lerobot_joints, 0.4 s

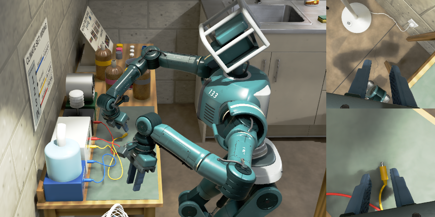R joints 92 27 -114 80 -86 98 -4, 466 -236 54, -29 -41 -87, -82 58 0, 30. L joints 118 79 -99 117 -91 98 -113, 405 384 251, 23 13 -97, 49 -87 0, 30. Torso joints 329. Base. Camera 378 1468 1162, -5 -86 -51, -100 4 2
{"right_j1.pos": 92.2, "right_j2.pos": 27.3, "right_j3.pos": -113.8, "right_j4.pos": 79.7, "right_j5.pos": -85.6, "right_j6.pos": 97.9, "right_j7.pos": -3.7, "right_grip.pos": 28, "left_j1.pos": 117.7, "left_j2.pos": 78.6, "left_j3.pos": -98.9, "left_j4.pos": 117.3, "left_j5.pos": -90.7, "left_j6.pos": 98.0, "left_j7.pos": -113.1, "left_grip.pos": 27, "t1.pos": 328.8, "forward.pos": 0.0, "left.pos": 0.0, "turn_left.pos": 0.0}

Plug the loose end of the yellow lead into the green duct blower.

{"right_j1.pos": 90.6, "right_j2.pos": 27.3, "right_j3.pos": -114.2, "right_j4.pos": 79.2, "right_j5.pos": -86.3, "right_j6.pos": 96.5, "right_j7.pos": -3.0, "right_grip.pos": 23, "left_j1.pos": 117.7, "left_j2.pos": 78.6, "left_j3.pos": -98.9, "left_j4.pos": 117.3, "left_j5.pos": -90.7, "left_j6.pos": 98.0, "left_j7.pos": -113.1, "left_grip.pos": 27, "t1.pos": 328.7, "forward.pos": 0.0, "left.pos": -0.1, "turn_left.pos": 0.0}
